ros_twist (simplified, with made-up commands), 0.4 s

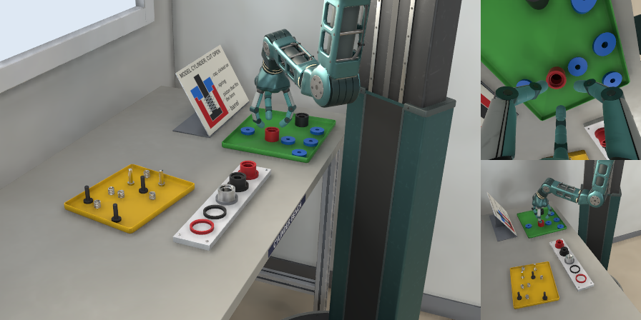R -20 -342 890, 1 1 -100, 50 86 1, 49, tips 0 -33 152, 29 16 152, -28 16 152. Base. Camera 1043 892 1576, -55 -71 -45, -79 61 1

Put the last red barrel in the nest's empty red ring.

twist: {linear: {x: -0.026, y: -0.017, z: -0.017}, angular: {x: 0.00, y: 0.00, z: 0.00}}
gripper: {position: 0.049}
thumb: {thumb_x: 0.000, thumb_y: 0.000, thumb_z: 0.000}
index: {index_x: 0.000, index_y: 0.000, index_z: 0.000}
middle: {middle_x: 0.000, middle_y: 0.000, middle_z: 0.000}
cmd_vel: {linear: {x: 0.000, y: 0.000}, angular: {z: 0.000}}
